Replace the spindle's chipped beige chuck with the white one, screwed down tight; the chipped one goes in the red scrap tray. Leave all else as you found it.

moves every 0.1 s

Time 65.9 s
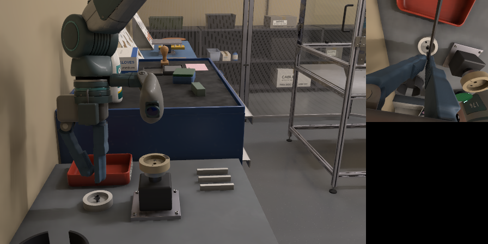C520 R458586402501598480600498497003e525469370

R523469500506534495500
R526471500506538494500
R527474500505540494500
R527477500505541495500
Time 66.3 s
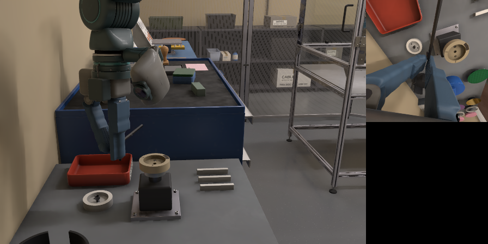C520 R469574403500599488584494446003e534455365

R527479500505541496500
R528480500505541497500
R528483501505541498500
R528485501505541498500
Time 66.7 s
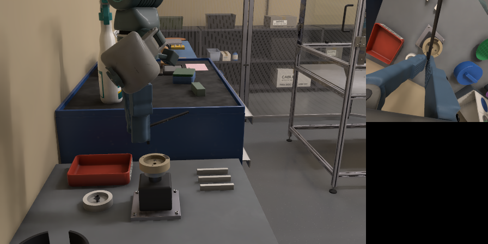C520 R480566403499600496537497407003e543445360

R527488500505541499500
R527490500505541500500
R527492500504542501500
R527494500504542501500
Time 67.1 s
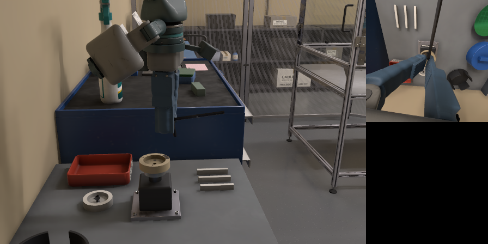C520 R491562404500600503476503403003e552439355

R528497500504541501500
R528500500504541501500
R528503500503542502500
R528505500503542502500
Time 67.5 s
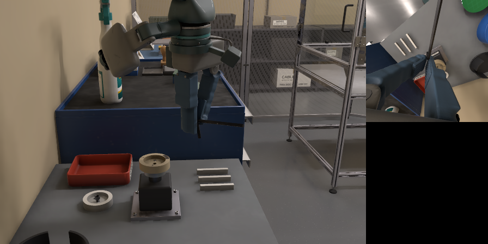C520 R503563404501600508424506435003e558435353

R528508500503541501500
R528511499503541501500
R527514500503542501500
R528516499503542501500
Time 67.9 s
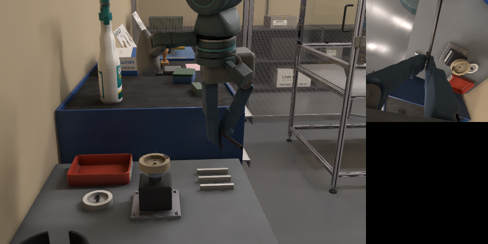C520 R514568405505599510401506491003e560434354

R528519499503541501500
R528522499503541501500
R528524499503542500500
R528525499503542499500
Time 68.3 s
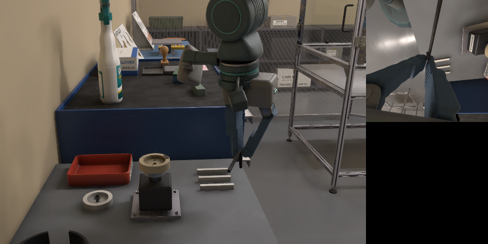C520 R526578405510599509414504551003e560436358

R527526499503542499500
R527527499503541499500
R527528499503541499500
R526529499503539499500
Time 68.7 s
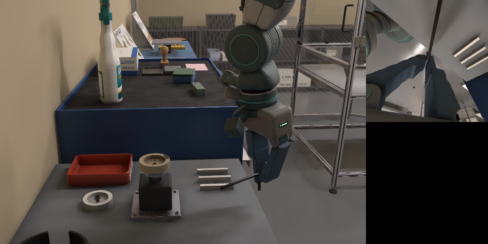C520 R537590405516599505459502591003e557442367

R520529499503531499500
R514528499502521499500
R507524498501510500500
R503519499501503500500
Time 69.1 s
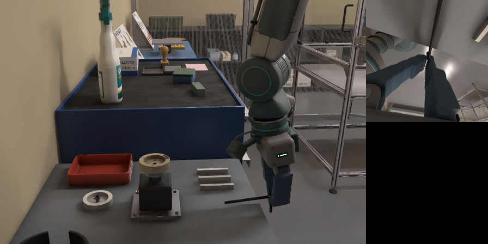C520 R544602405518598502491500600003e553449376

R500512499
R500506499
hold
hold
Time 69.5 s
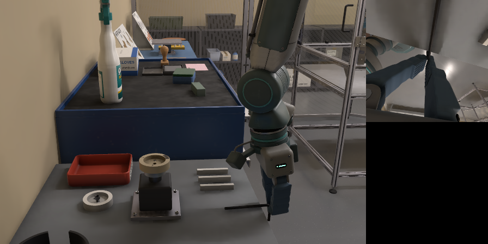C520 R543606405518598503492499600003e552452378

hold
R501500499500500500514
hold
hold
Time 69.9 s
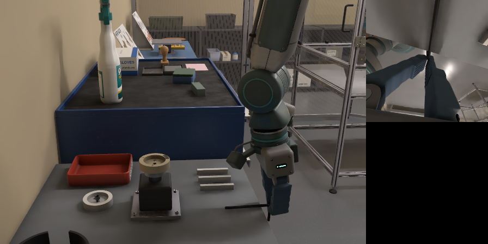C520 R543606405517598503492499600007e552452378

hold
hold
hold
hold
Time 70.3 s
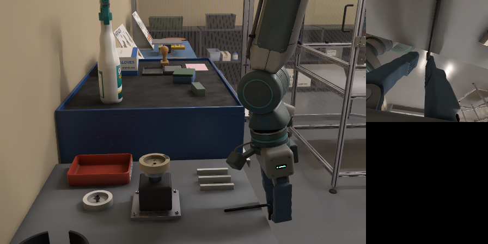C520 R544606405518598503492499600020e552452379

hold
hold
R500495500500500500540
R499490501500500500540
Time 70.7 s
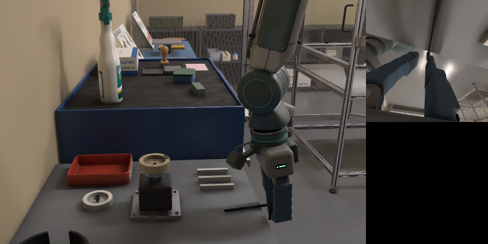C520 R543606405518598502492499600020e552452378

R497482501500500500540
R496476501500497500540
R493476501499489500535
R491481500499479499500
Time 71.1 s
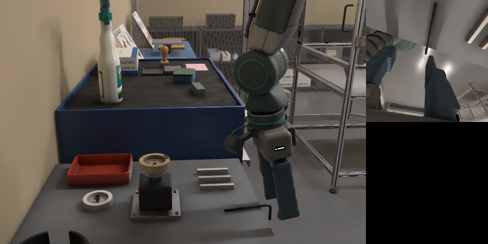C520 R541597406518598503485500599074e555446373

R489487501498469499500
R487490501498462499500
R487492501498459498500
R487492500498458498500
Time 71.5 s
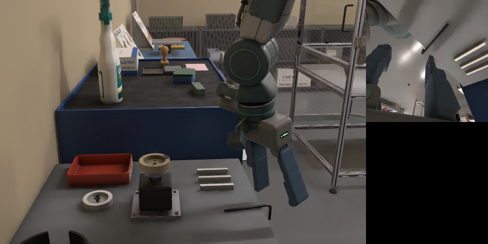C520 R536593407517598509437503578074e554444368

R487491500498459498500
R487491501498459497500
R486492501498459496500
R486492501498459496500
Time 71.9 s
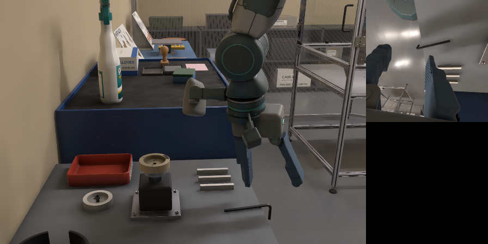C520 R530590408514598515404510527074e553442365

R486492500499459496500
R487492500499459495500
R487492500499459494500
R486491501500459494500
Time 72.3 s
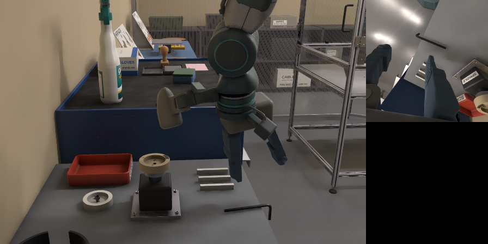C520 R524587408510597521407517467074e552441362

R487491500500459494500
R487492500500459493500
R486492500501459493500
R486492501501460492500
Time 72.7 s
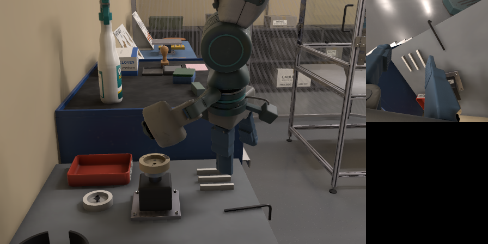C520 R517584409506596526446525420074e552440359

R487491500502460492500
R486491500502460491500
R486491500503460491500
R486492501503460490500
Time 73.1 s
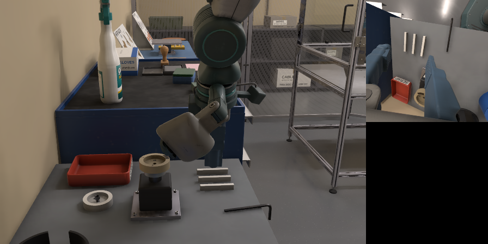C520 R511581409501595531504531405074e552439356

R486492500503460490500
R486491500504460490500
R486490500505460489500
R486491500505461489500
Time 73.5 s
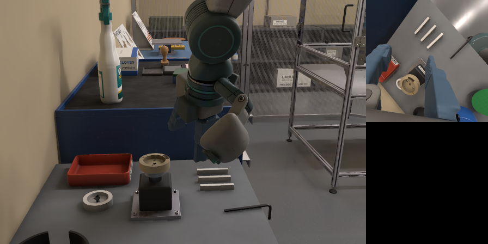C520 R505577410496593535561531427074e552438354

R486491500505461488500
R486491501506461488500
R486491501506461488500
R486492500507461488500
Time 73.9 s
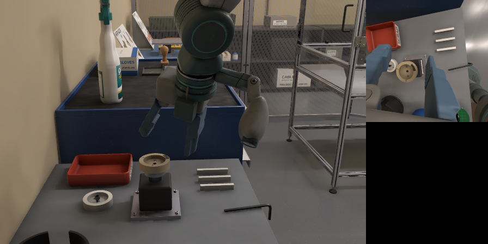C520 R499574411490592538595520476074e552438353

R486491500507461487500
R486491500508461487500
R486491500509462487500
R487491500509464488500
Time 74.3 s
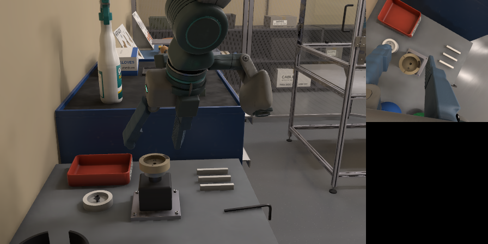C520 R492571411485590541594500534074e551437351

R489492500507472490500
R493494500505481493500
R497497499503491497500
hold
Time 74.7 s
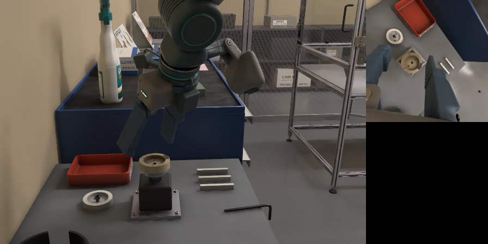C520 R489569411482589543579487560074e551437351

R500498499500500500500
hold
hold
hold
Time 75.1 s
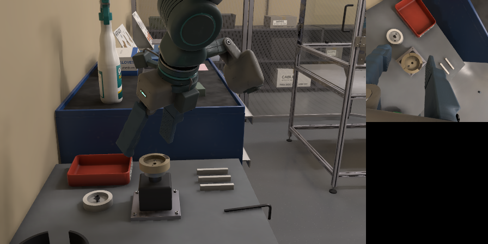C520 R488569411482589543579487560074e551437351

R502507499500500501500
R503515499
R502518499500501501500
R500514499
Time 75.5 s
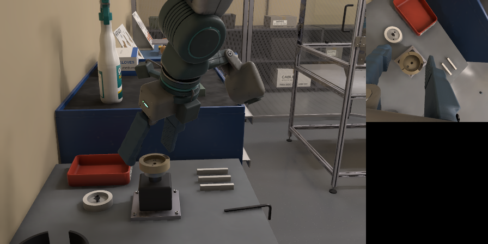C520 R489574412481588543579488560074e548440353

R499508497
R499503497
hold
hold
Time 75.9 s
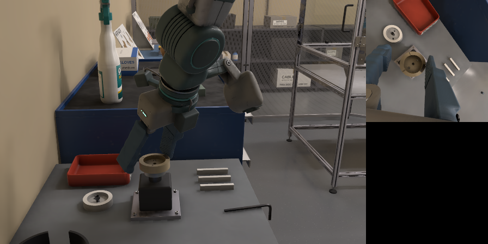C520 R488577411481588543579488560074e546441354

hold
R501499498500500500477
hold
hold
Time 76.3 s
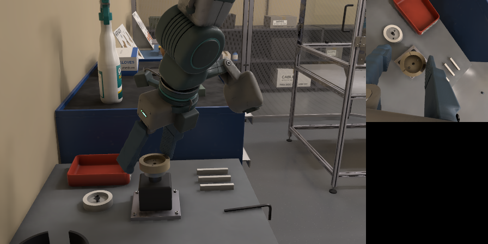C520 R488577411481588543579488560071e546441353

hold
hold
hold
hold
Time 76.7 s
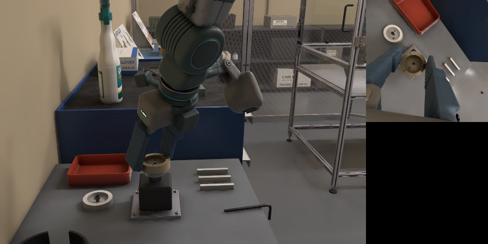C520 R488577411481588543579488560055e546441353

hold
R501494499
R500490500
R495487505500502500500
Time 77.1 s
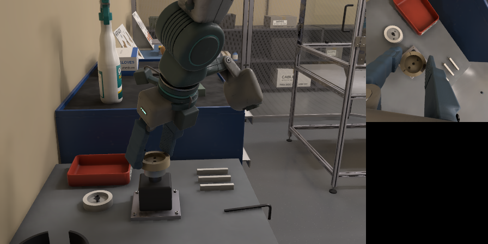C520 R488576411481588543579488560055e547440353

R487489513500505500500
R475499525500509500500
R465510534501512500500
R460516540501514501500
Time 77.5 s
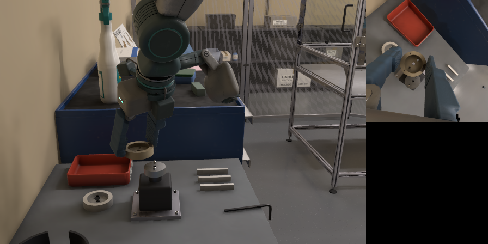C520 R478576421487589544586488550055e540446357

R459516540501514501500
R463516537501513501500
R467518532501511501500
R478524522501507501500
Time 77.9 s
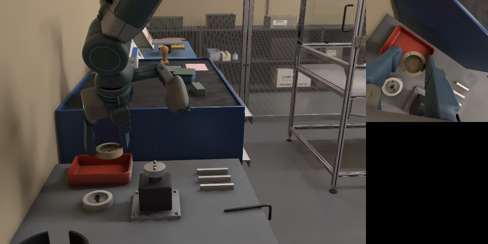C520 R462584436496589546594487532055e526464367

R490528511501504501500
R498526503
R500521499
R501514498
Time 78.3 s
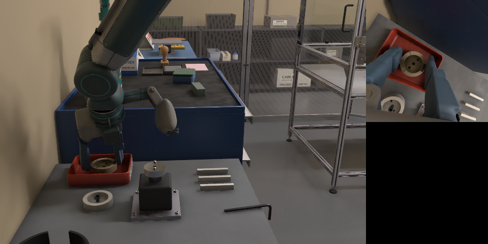C520 R459596439497589546595488528055e521474370

R501507499
hold
hold
hold
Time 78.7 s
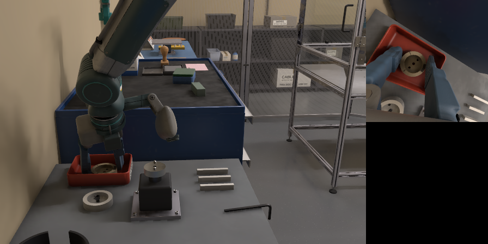C520 R459598439497589546595488529055e521475371

hold
hold
hold
hold
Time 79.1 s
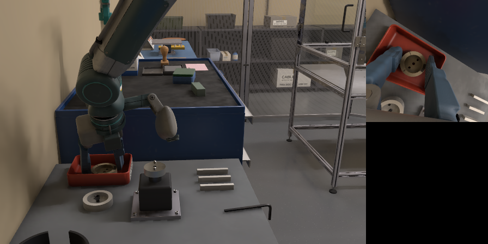C520 R459598439497589546595488529055e521475371

hold
hold
hold
R501499499
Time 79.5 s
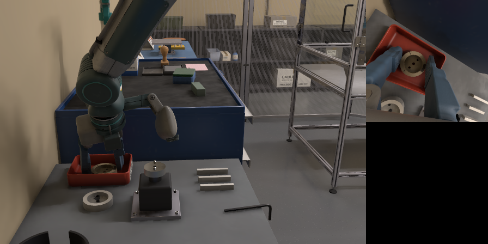C520 R459598439497589546595488529055e521475371

R501500499
hold
hold
R501500499500500500515
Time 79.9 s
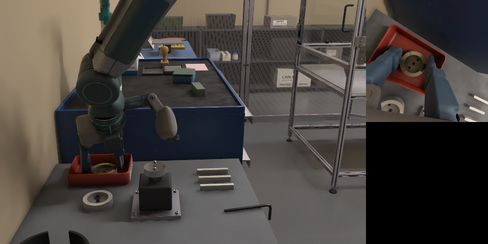C520 R459598439497589546595488529055e521475371

R501500499500500500507
hold
hold
hold
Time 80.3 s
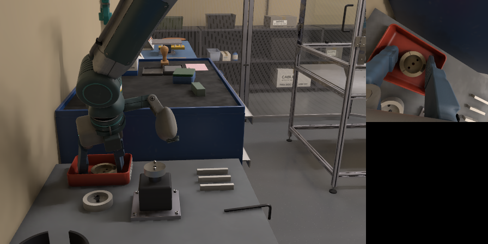C520 R459598440497589546595488529062e521475371

hold
hold
hold
R501493499500500500512
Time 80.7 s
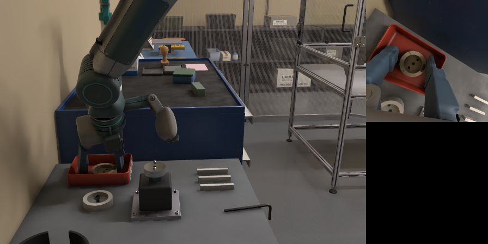C520 R459598440497589546595488529062e521475371

R502485499
R502473498
R503467494499503501500
R503473480494511502500
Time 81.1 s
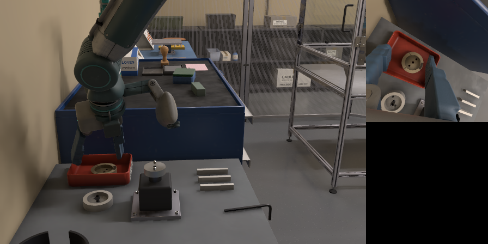C520 R460589439497589546596489527074e524469369

R504487464489520503500
R505500450484528503500
R506508442480533503500
R506512438478535503500
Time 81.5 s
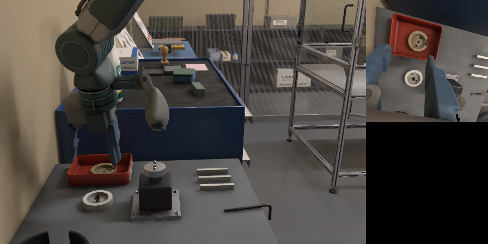C520 R462587420506596526600496492074e523466364

R506511440478534501500
R505508453482527500500
R503505468486518500500
R503502483492509500500
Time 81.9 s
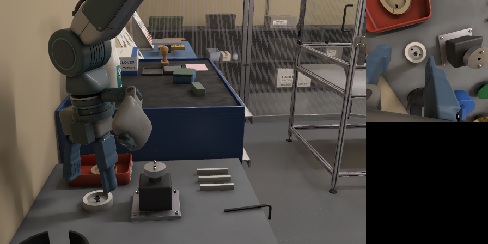C520 R463591400510599498589490456074e522467364

hold
R501499498
hold
hold
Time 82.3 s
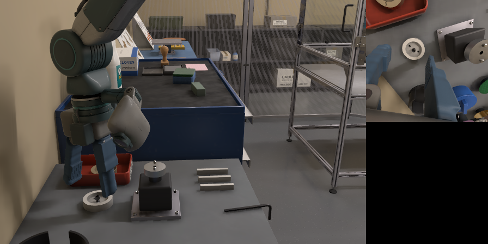C520 R463592399510599495588489454074e522467364

hold
hold
hold
hold
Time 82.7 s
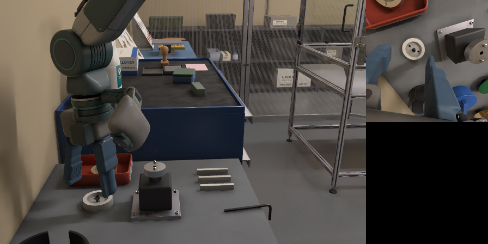C520 R463592399510599495588489454074e522467364

hold
R502507503
R503515506
R503519506
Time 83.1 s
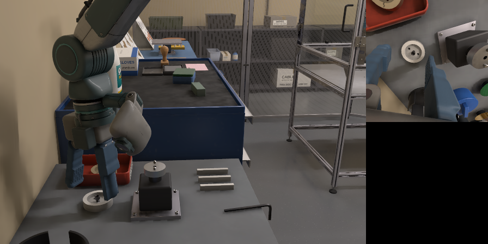C520 R464595400510599495588488454074e521470366

R501516503499500500500
R499509501
R498504501
hold
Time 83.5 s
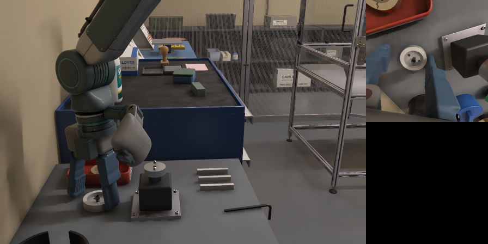C520 R463600402510599494588488454074e520474368

hold
hold
R501499498501500500477
hold
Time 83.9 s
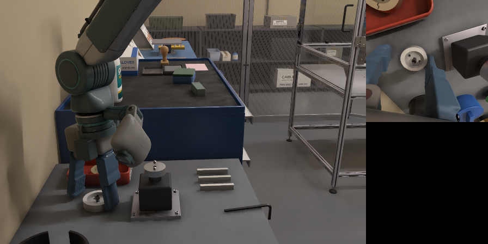C520 R463600402510599494588488454074e520474368

hold
hold
hold
hold
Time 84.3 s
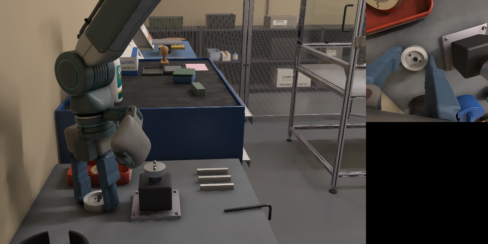C520 R463600402510599494588488454054e520474368

R501491499
R501482499500501500500
R505473497500505500500
R509467493500511500500
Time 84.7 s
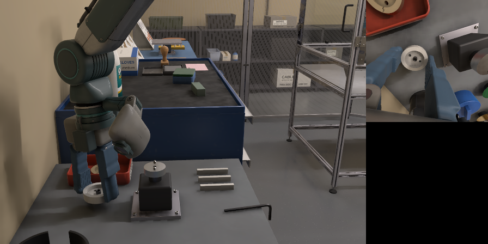C520 R464595401510599494586488451054e522470366

R516461487500520500500
R521459483500528500500
R524463482499532500500
R523470482499532500500
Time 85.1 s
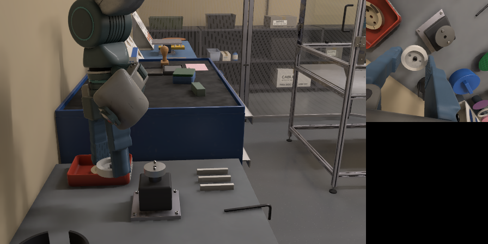C520 R472579395507599491563489423054e532455361

R518479486499525500500
R512487491499517500500
R506494496500508499500
hold
